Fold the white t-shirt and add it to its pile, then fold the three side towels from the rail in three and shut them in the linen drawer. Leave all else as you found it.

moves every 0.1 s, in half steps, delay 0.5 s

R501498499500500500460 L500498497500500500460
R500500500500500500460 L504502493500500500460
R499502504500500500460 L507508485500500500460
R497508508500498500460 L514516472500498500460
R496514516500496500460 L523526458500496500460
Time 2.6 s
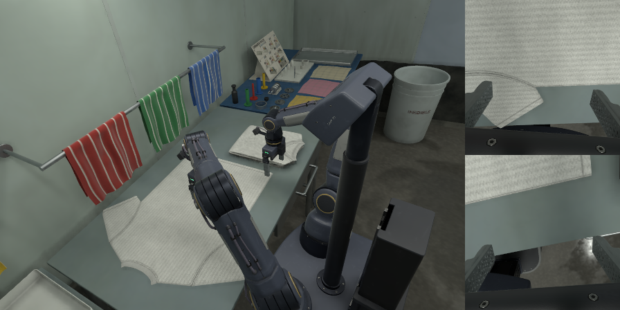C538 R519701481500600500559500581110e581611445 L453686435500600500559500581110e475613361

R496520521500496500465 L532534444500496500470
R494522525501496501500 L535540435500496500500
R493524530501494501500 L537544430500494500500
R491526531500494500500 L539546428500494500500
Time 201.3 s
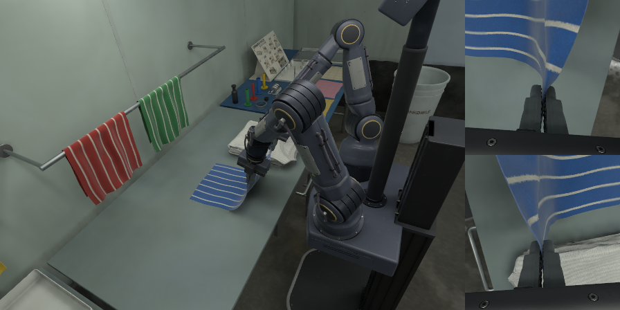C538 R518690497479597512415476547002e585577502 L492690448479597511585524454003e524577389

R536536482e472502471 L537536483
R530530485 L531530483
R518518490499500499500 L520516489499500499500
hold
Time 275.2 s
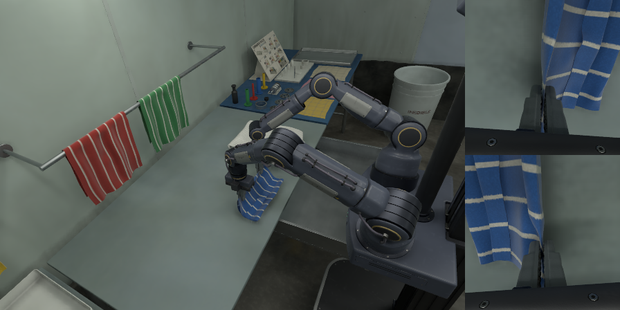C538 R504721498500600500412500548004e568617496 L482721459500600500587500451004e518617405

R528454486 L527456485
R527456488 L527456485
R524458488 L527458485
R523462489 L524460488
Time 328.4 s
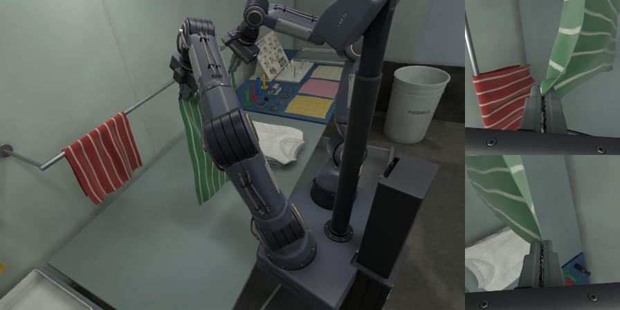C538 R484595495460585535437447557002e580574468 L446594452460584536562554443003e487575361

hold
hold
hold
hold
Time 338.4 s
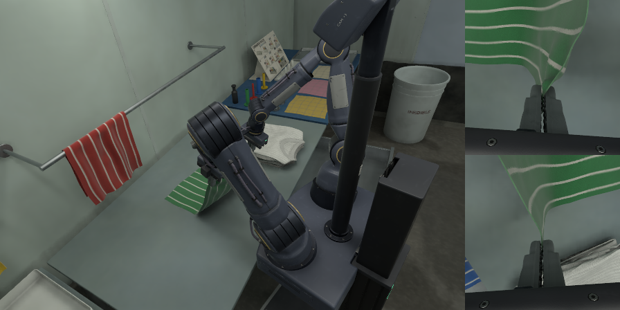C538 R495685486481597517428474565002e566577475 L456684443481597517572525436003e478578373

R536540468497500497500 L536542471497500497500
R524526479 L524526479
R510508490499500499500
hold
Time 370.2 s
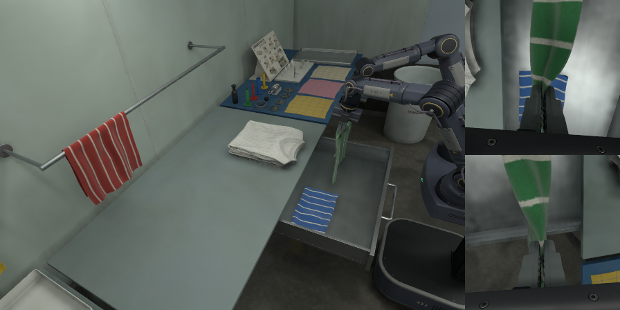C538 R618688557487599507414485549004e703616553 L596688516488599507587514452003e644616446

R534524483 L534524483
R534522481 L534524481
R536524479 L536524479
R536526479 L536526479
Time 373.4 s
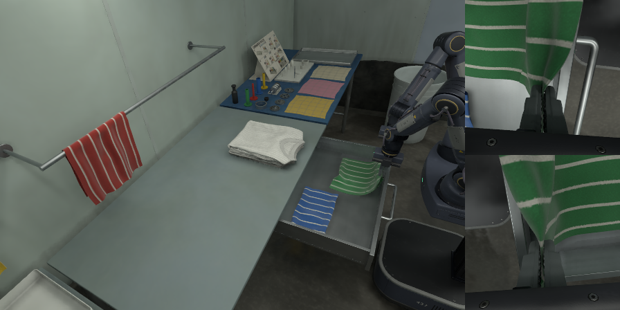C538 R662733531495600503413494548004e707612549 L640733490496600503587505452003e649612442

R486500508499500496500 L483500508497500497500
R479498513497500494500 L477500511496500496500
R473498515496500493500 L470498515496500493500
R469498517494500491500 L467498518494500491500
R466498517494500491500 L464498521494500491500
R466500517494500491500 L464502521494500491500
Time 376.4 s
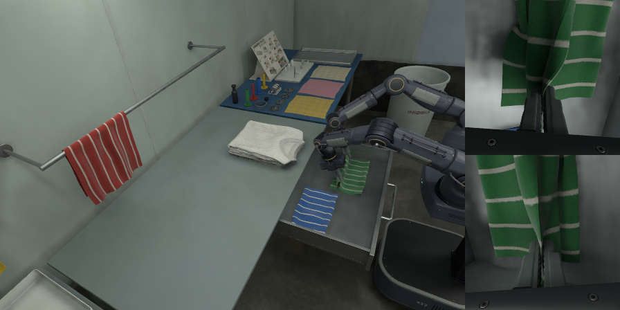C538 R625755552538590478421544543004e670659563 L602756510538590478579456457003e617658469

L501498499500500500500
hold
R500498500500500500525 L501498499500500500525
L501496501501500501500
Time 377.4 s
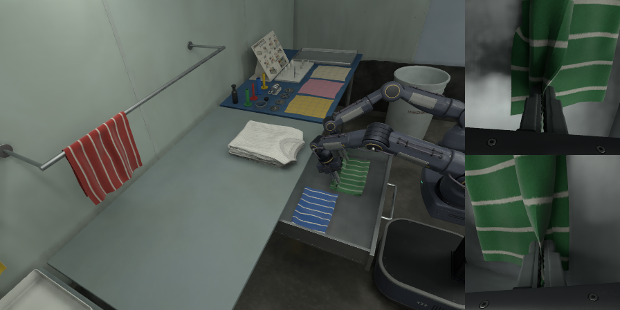C538 R624760552541589477422546543004e667667562 L600760511540589477578454457003e616665471

hold
hold
hold
R499498501501500504500 L497498500504500504500
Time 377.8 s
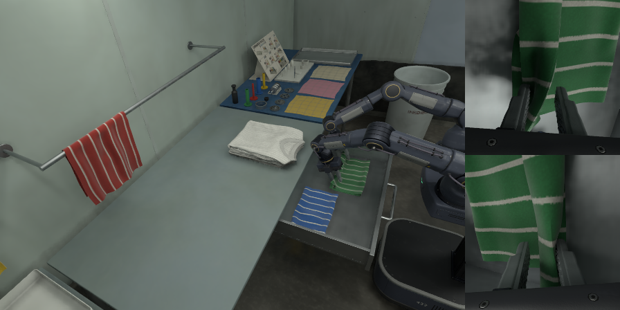C538 R622759553539589479422545543029e667666561 L600759512539590478578455457028e616664471

R493498504504500510500 L491498503506500509500
R486496508507500516500 L484494507508500517500
R480494511511500520500 L480494511511500523500
R479488513514500526500 L474488514514500526500
R477484514514500526500 L476486512515500524500
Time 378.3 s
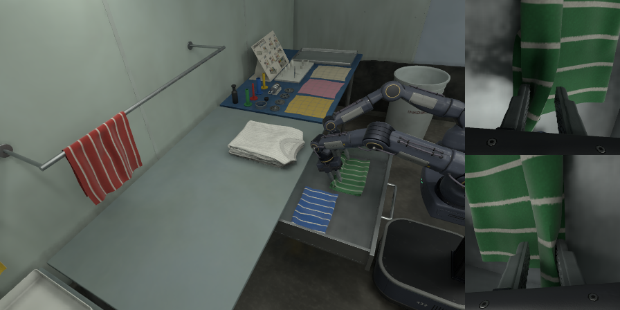C538 R622759552539590479422544543029e667666561 L600759512539590479578456457028e616664471

R481478513512500524500 L480480511514500523500
R489474508513500521500 L487476507513500521500
R497470503510500518500 L496470501510500518500
R504470499507500513500 L504470499508500514500
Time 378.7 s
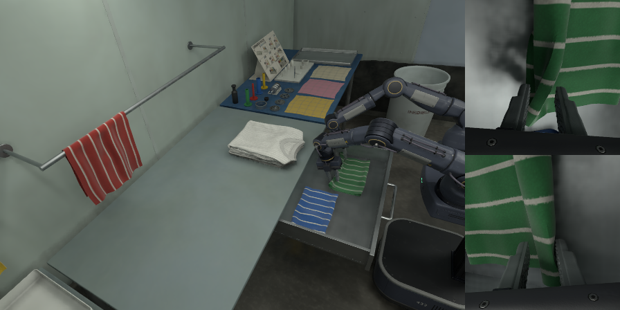C538 R618758554528595485417532546029e669662562 L596758514527595485583469454028e617659469

R509470497507500510500 L510470496506500511500
R513472493506500509500 L514472494504500510500
R516474490504500507500 L517472492504498507500
R518476490503500506500 L518476490503500506500
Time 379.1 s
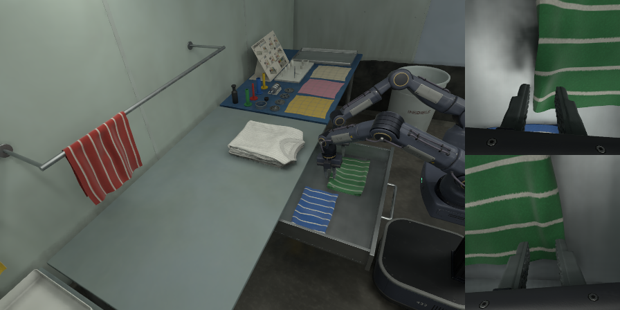C538 R615754557512599493413513548029e672652561 L592754516511599494587487452028e619651466

R518476490503500506500 L518478490501500504500
R518478490503500506500 L518480490501500504500
R514484492 L514484492503500503500
R509490494501500501500 L510490493
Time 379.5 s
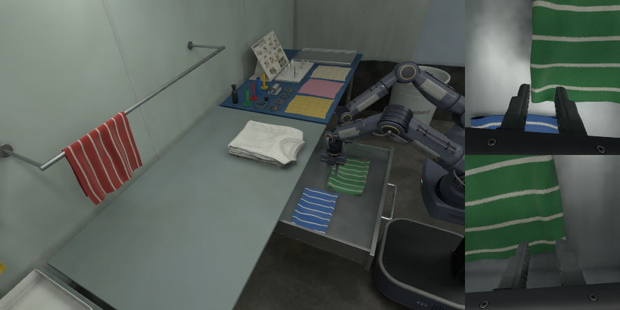C538 R617748556504600498413505548029e677644560 L594748515503600498587496452028e623642463

L506494497
hold
L503498500
hold
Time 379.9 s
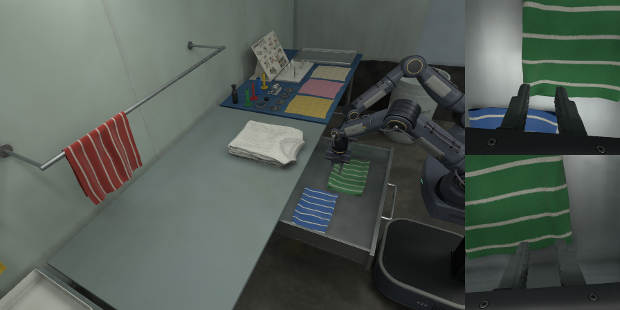C538 R620744554500600500412500548029e681637559 L597744513500600500588500452028e626636460

R501498499500500500516 L501500499500500500517
R500502500 L499502501
R494506503 L496506504
R489514506 L490512510
R484520507 L487518513
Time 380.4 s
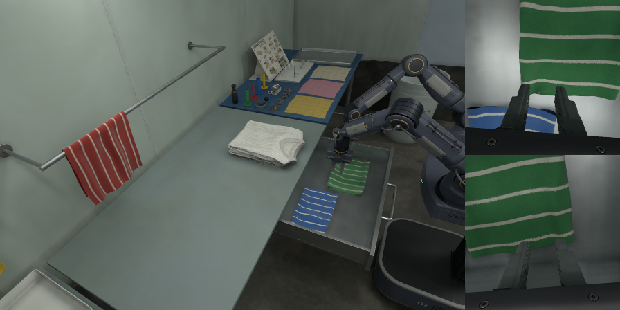C538 R621743554500600500412500548029e682636559 L598743513500600501588500452028e627634459

R483524505 L486522517499500501500
R482524507 L484524518
R482524507500500503500 L486524517
R482526507 L487526515
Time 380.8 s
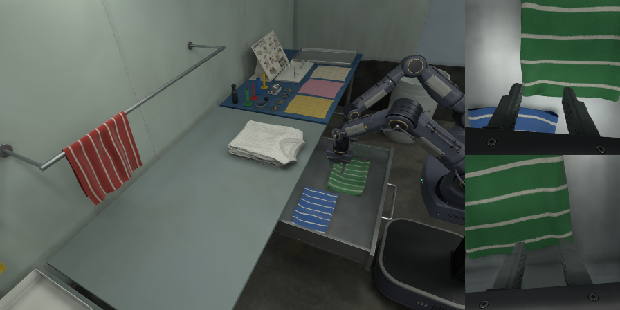C538 R620744554500600500412500548044e681636559 L597744513500600501588500452045e626635460

R487528504 L493528513
R491532503 L496530510
R496532501 L499530507
R499528499 L500528503
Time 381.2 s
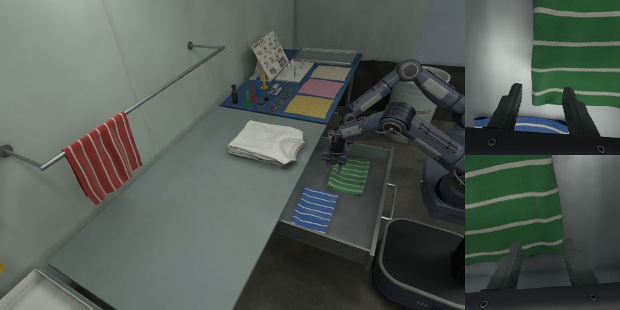C538 R616749555500600500412500548045e678641559 L595748516500600500588500452045e624640463

R501522499 L501522501
R501514499 L501512501
L501506501
hold
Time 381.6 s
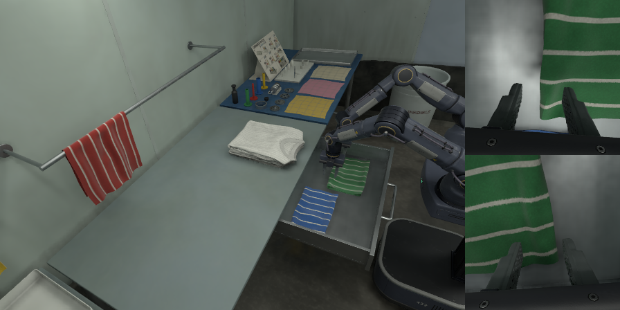C538 R613755556500600500412500548045e674647560 L592755519500600500588500452045e622646467

hold
hold
R501508501 L503506500
R501524501 L506522500
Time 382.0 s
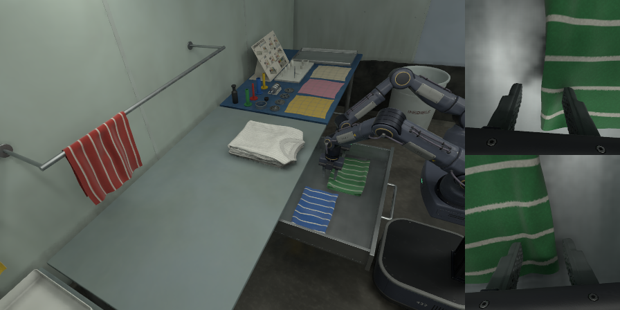C538 R613760556499600500412500548045e673650560 L592759520500600500588500452045e621649469

R501528501 L506528500
R501518501 L503518500
R500506500 L501508499
L501506499
hold
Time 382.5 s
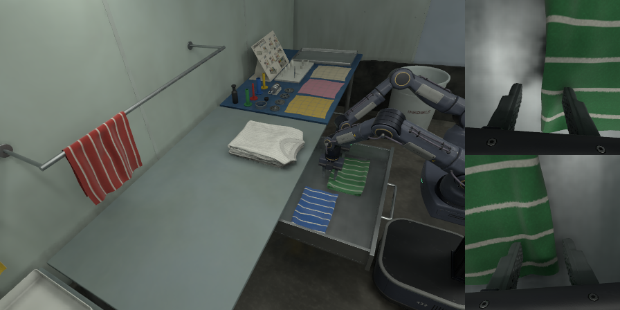C538 R612761556499600500412499548045e672650560 L592761520500600500588500452045e621649469

R503504500 L501504499
hold
hold
L501502499
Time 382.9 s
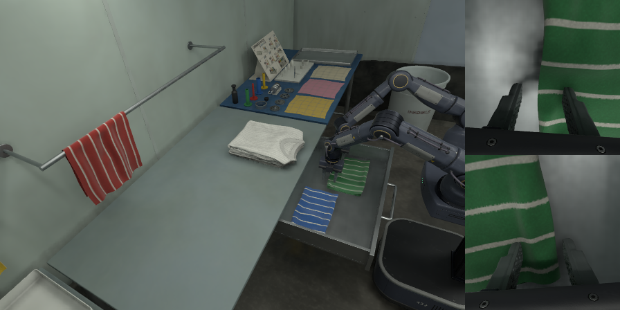C538 R612764557499600500412500548045e671653560 L593764520500600500588500452045e621652470

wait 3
R503502500500500500497 L501502499501500501497
hold
hold
R503502500501500501500
L501502499499500501497
R500502500501500501497
L501502499500500500497
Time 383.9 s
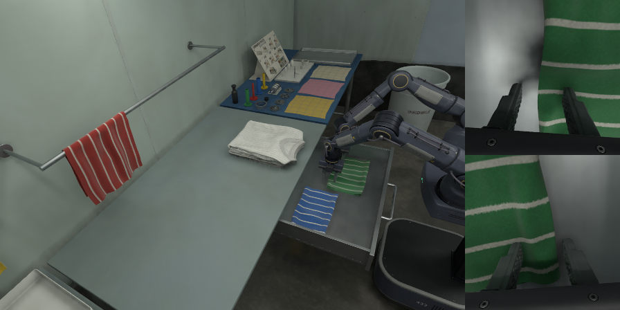C538 R612764557500600500412500548045e671653560 L593764520500600500588500452045e620652470

R501504499500500500497
L501502499501500501497
R503502500500500500497
L501502499500500503497
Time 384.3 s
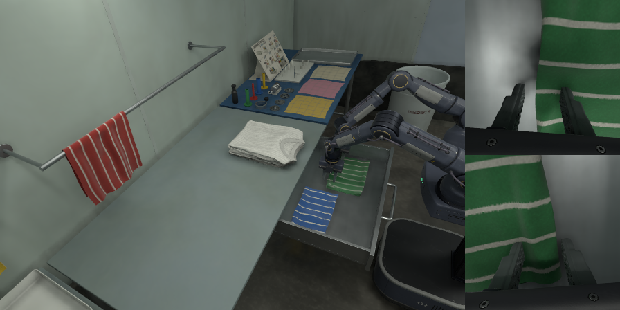C538 R613764557500600500412500548042e671653560 L593764520500600500588500452039e620652470

R503504500501500501497
L500502500500500500497
R503504500500500500497
L501502499500500500497
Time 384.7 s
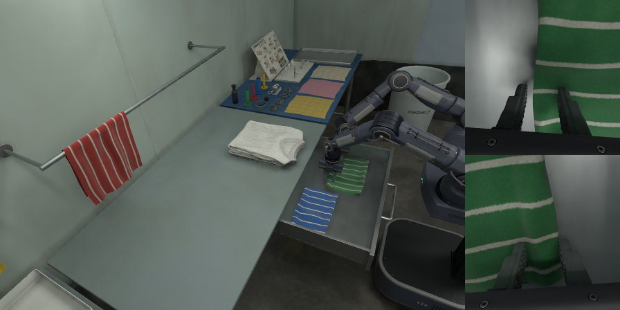C538 R612764557500600500412500548036e671653560 L593764520500600500588500452034e620652470

R500504500500500500497 L501504499
L501504499500500500497
R503504500501500501497 L501502499
L501502499501500501497
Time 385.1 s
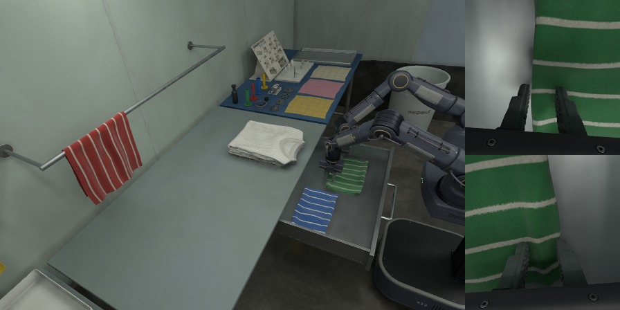C538 R612764557500600500412500548030e671653560 L593764520499600500588500452028e621652470

R503504500501500501497
L501504499499500501497
R503502500500500500497
L501502499500500500497
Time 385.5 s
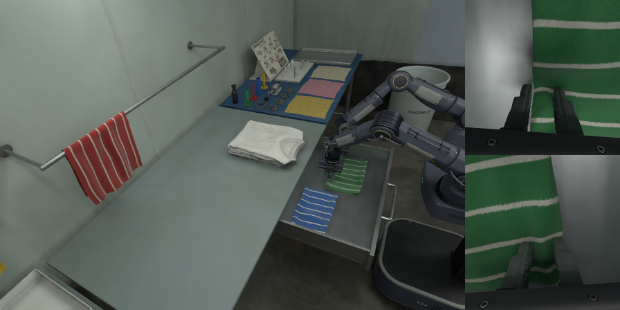C538 R612764557500600500412500548025e671653560 L593764520500600500588500452023e620652470

R501504499500500500497
L501504499500500500497
R503504500500500500497
R503504500 L501502499500500500497
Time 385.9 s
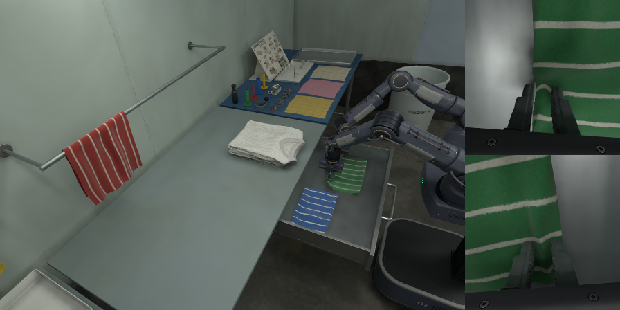C538 R612764557500600500412500548019e671653560 L593764520500600500588500452019e621652470

R503504500501502501497
L500504497501500501497
R503504500500500500497
L500502497499500501497
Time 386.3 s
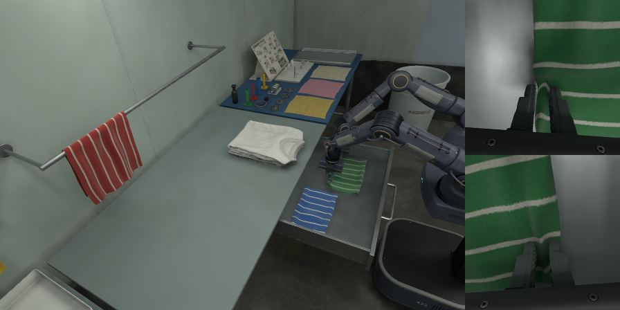C538 R612764557500600500412500548014e671653560 L593764520500600500588500452015e620652470

hold
L503504497500502500497
hold
R503502500 L503504497500500500500
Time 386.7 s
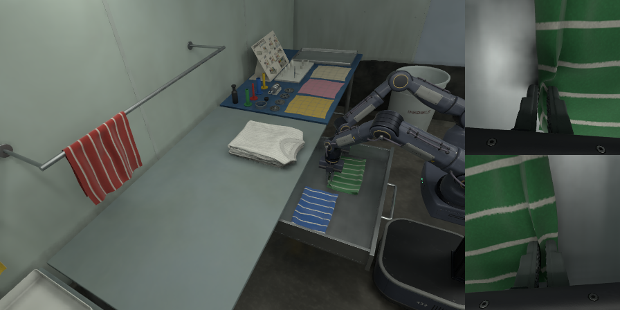C538 R612764557500600500412499548008e671653560 L593764520500600500588500452010e620652470

hold
R503504500
L503504497500500500507
hold
